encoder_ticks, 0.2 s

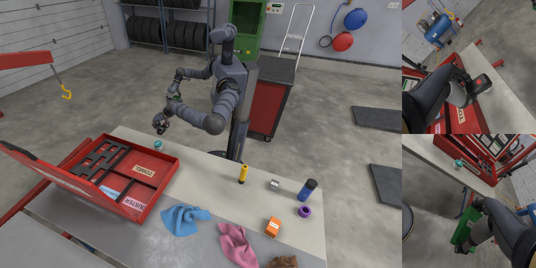R joints 5 51 -8 132 64 -77 -9, 390 -217 149, 1 0 -100, 65 76 1, 96, tips 16 -16 120, 21 106 122, 4 103 126, -12 103 122, -28 99 105. L joints 106 67 -114 126 68 -47 37, 468 207 215, 1 -1 -100, -85 52 -1, 31, tips 15 -23 124, 21 -69 125, 4 -69 125, -12 -68 121, -27 -66 109. Torso joints 755. Base. Camera 340 1140 982, -9 -74 -67, -99 12 1
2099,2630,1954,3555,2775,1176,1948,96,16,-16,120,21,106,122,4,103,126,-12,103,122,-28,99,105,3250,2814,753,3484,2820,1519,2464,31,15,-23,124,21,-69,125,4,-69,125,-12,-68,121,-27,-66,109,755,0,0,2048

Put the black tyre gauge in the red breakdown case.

2103,2629,1952,3553,2774,1174,1949,90,12,-7,122,20,103,124,6,87,126,-11,97,123,-28,100,104,3250,2814,753,3480,2824,1520,2460,16,15,-42,119,20,-59,123,5,-62,123,-12,-65,121,-27,-66,109,755,39,1,2069
